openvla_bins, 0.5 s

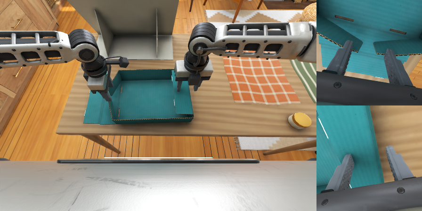R 111 -68 527, 1 45 89, 100 -3 1, 55. L -189 -54 531, -1 45 89, 4 89 -45, 54. Base. Head 0 63. Camera 524, 0 -46 -89

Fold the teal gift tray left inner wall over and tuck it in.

126 132 136 129 128 128 118 128 128 128 128 128 128 133 128 128 128 128 128
